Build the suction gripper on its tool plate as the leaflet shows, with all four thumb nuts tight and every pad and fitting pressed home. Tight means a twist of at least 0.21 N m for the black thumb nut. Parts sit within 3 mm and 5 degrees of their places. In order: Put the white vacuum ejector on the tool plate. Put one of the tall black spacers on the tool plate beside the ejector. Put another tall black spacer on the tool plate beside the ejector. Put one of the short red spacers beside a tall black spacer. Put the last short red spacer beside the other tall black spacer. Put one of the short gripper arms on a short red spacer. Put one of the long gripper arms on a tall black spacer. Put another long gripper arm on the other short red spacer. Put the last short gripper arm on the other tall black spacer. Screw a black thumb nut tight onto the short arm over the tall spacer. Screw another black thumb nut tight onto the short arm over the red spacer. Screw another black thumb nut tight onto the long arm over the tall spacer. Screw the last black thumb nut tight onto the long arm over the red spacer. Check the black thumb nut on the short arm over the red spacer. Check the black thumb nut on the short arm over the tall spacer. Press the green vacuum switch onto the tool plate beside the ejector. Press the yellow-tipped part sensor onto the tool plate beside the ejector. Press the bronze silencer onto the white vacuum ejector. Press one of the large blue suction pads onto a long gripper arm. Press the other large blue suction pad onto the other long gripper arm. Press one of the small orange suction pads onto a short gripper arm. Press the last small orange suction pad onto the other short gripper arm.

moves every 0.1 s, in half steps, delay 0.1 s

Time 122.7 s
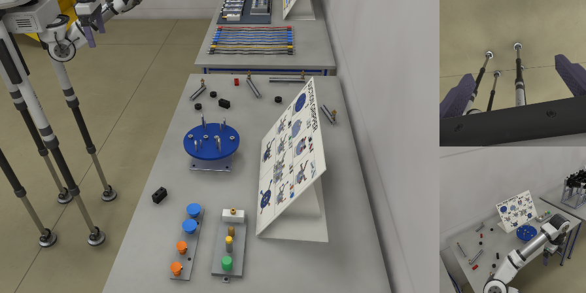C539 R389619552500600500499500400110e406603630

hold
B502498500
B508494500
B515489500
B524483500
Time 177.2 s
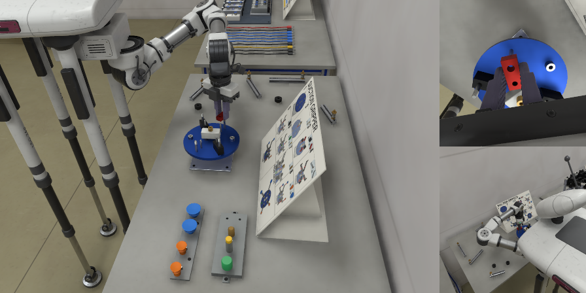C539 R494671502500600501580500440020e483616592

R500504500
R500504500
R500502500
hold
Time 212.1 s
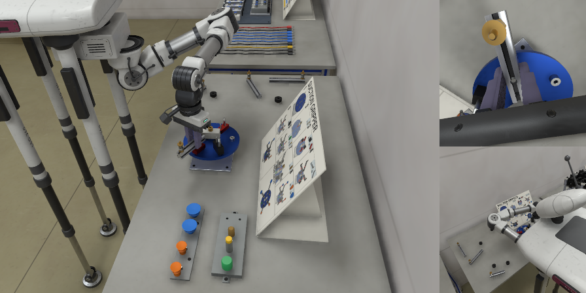C539 R472677473500600500421500561020e498614560

R500510500
R500510502
R500508502
R500506500
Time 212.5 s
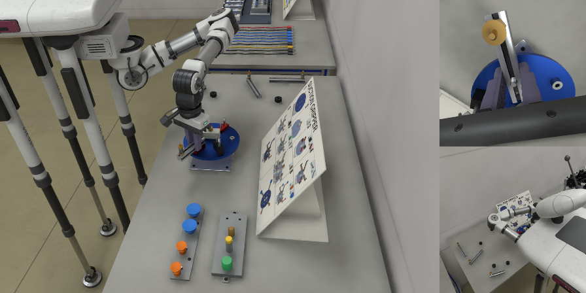C539 R472679473500600500421500561020e498614560

R500504498
R500504498
R500504500
hold
hold
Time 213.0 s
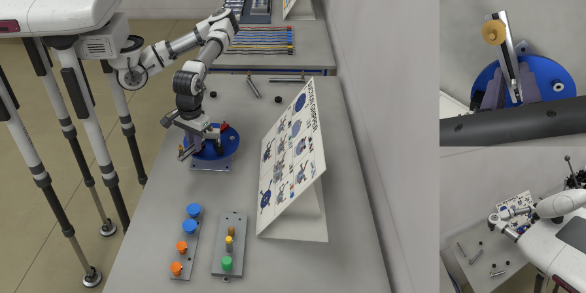C539 R472680473500600500421500561020e498614559

R500500500
hold
hold
hold
R500500500500500500518
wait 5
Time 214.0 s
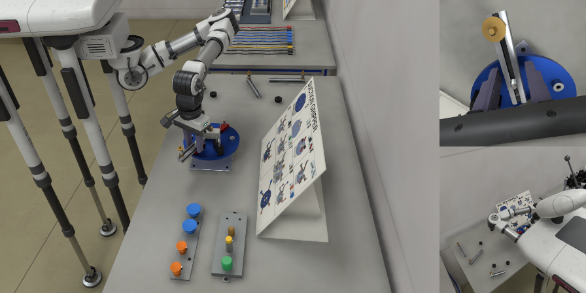C539 R472680473500600500421500561038e498614559

hold
hold
R500482502
R501460504
R503428503
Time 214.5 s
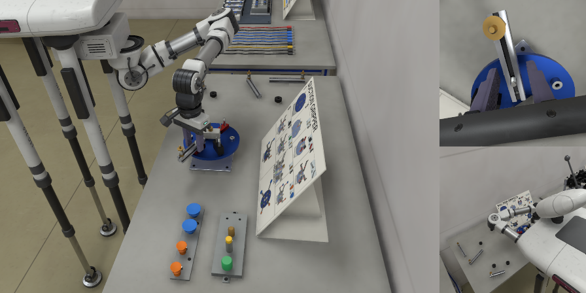C539 R472676473500600500421500561038e497613560

R505412505500504500500
R515420527500514500500e486488533
R524442552500524502500
R528468569500532502500
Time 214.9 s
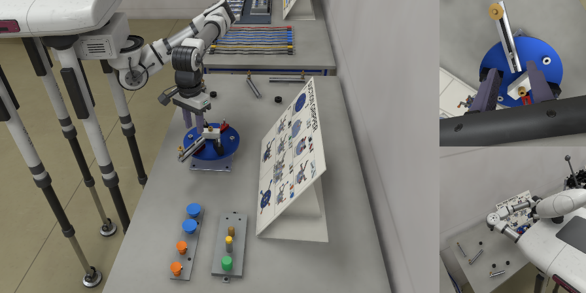C539 R474661477500600499425501566038e495609563

R529488573500536500500
R532500576500538500500
R535504580502536500500e470534578
R533502580502536500500e458518579
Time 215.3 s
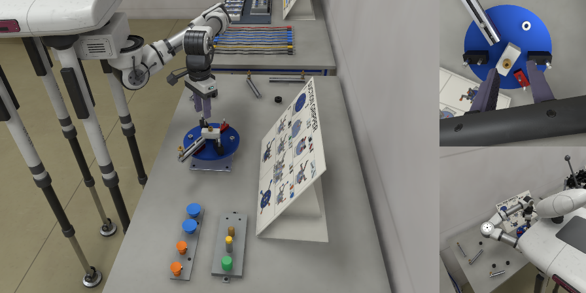C539 R481659492500600499444501583038e491616579

R529500579502536500500e448504577
R529498579500538500500e443504576
R530500579500538500500e440502571
R532500576500536500500e442504562
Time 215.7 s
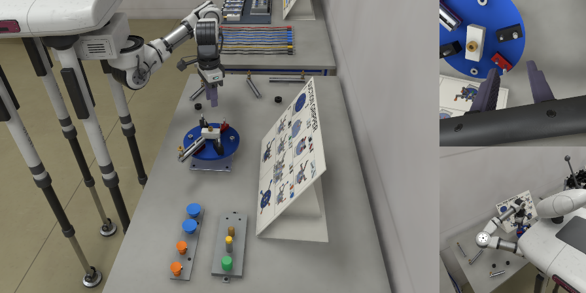C539 R487659509500600499468501595038e481619595

R533502574502536500504e442502554
R533502574502536500500e437494551
R534504576500536500500e438498547
R533504574500538500500e439496543
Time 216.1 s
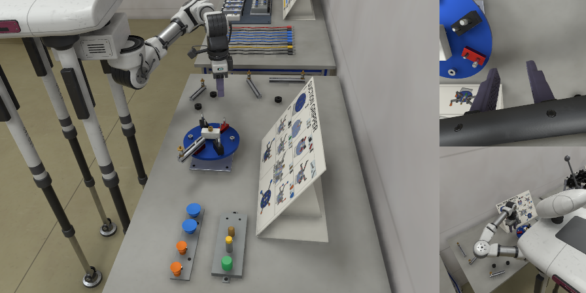C539 R494659524500600500493500600038e469619607

R532508570500538500504e447502534
R532510568502536500497e447494528
R531512566502536500500e455504526
R531514564500538500500
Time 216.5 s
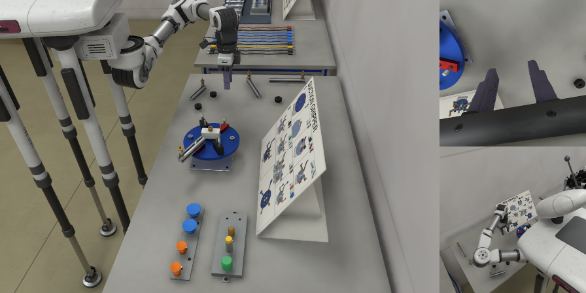C539 R501661539499600500519500598039e457619615

R532516560500538500500e472516520
R529518559500536498500e467500517
R527518559501536498500
R526518560500536500500e475514515
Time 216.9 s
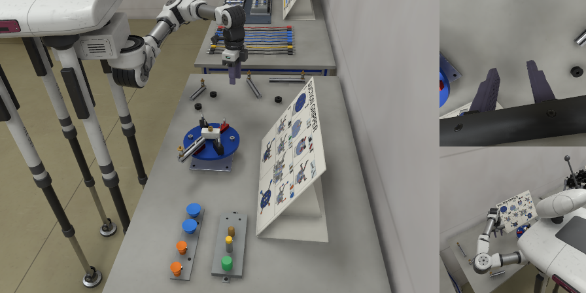C539 R507665553500600500547500588039e449622620

R527520559500536500504e473500509
R531520556502536500500
R530520554502538500500
R530520554500538500497
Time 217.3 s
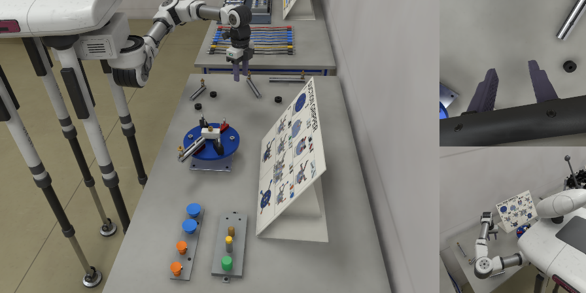C539 R513668563499600500566500575043e445623622

R531520556500536500500
R530518554500536498500
R529518550500536500500
R528520553500536500500
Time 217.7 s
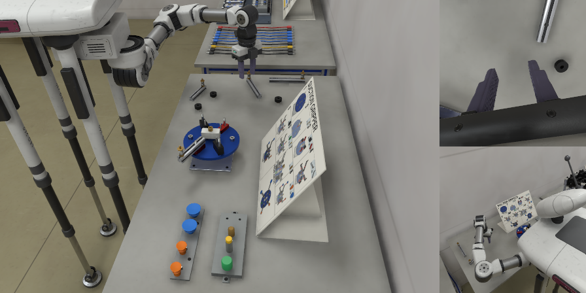C539 R519672575500600500583500555043e445629623

R529524559502536500500
R531536566502536500500
R531550566500532500500
R525560549500522498500
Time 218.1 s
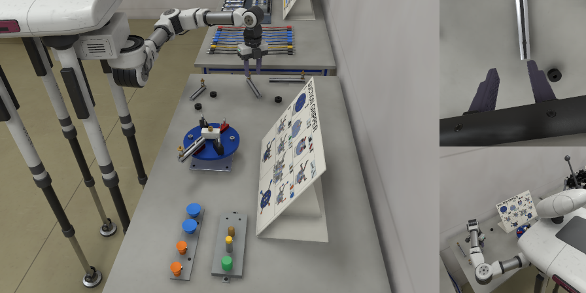C539 R525679587499600500595501532040e445634624

R518562529500512498500
R509550512
R503536503
R500520500502500500500
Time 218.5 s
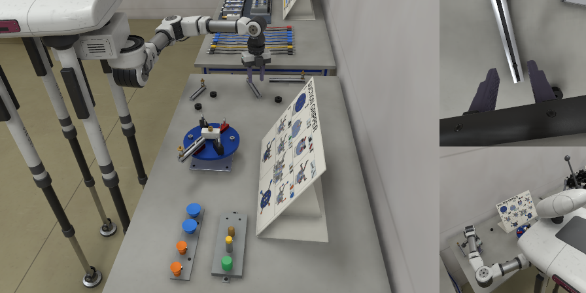C539 R529691593500600500597500524040e444641625

hold
hold
hold
R502508500
R502518500
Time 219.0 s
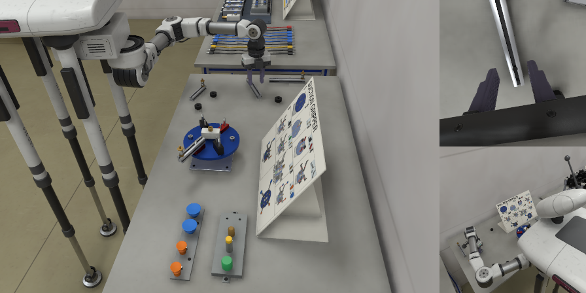C539 R529692593500600500597500524040e444641625

R502530500
R500536502
R500534500
R500530498
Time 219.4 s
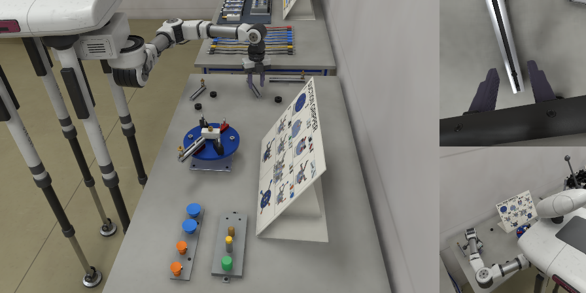C539 R529697593500600500597500524040e445644625

R498524500
R499518502
hold
hold
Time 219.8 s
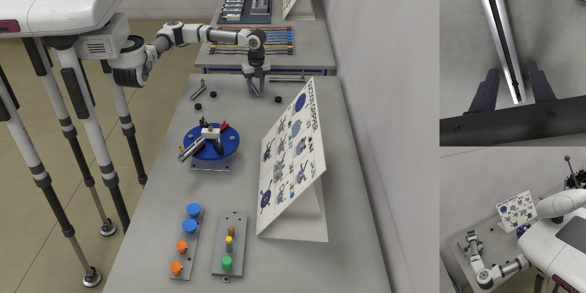C539 R529702593500600500597500524040e444646625

R500500500
R500500500500500500460
hold
hold
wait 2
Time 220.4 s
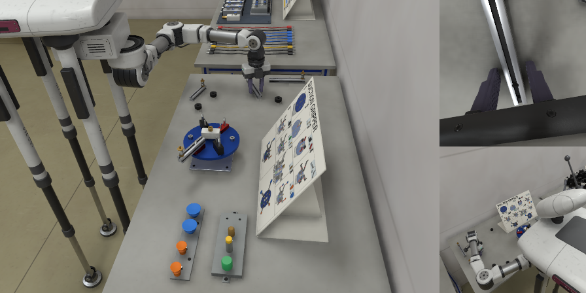C539 R529703593500600500597500524029e444646625

hold
hold
hold
R500478498
R500454498
